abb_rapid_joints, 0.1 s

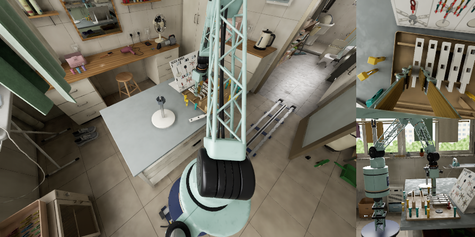R joints 43 51 100 0 28 -43, 621 -540 891, 1 0 -100, 0 -100 0, 25. Torso joints 221. Base. Camera 38 163 1643, 48 -38 -79, -62 -78 0
MoveAbsJ [42.5,51.3,100.1,0.4,28.4,-42.8], vmax, fine, tool0;
g_MoveTo 24.6;
Set_torso [221.1];
Set_base [0.0,0.0,0.0];

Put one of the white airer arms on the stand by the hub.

MoveAbsJ [42.5,50.8,100.2,0.4,28.8,-42.8], vmax, fine, tool0;
g_MoveTo 0.0;
Set_base [0.0,-0.2,0.0];
